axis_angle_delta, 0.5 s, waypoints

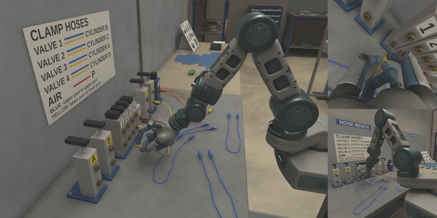R 661 126 56, 71 0 -71, 0 -100 0, 3, tips 0 -14 158, 27 0 159, 0 8 157, 23 0 99. Base. Camera 407 831 606, 22 -86 -46, -97 -24 -1

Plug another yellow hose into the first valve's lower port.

position: 1.4 -0.2 0.1; rotation: 0.08 0.91 0.40 4.0; gripper: 0.0; thumb: 0.0 0.9 -0.5; index: -0.1 0.0 0.0; middle: 0.0 -1.2 -0.7; ring: 0.0 0.0 0.0
base: 0.0 0.0 0.0
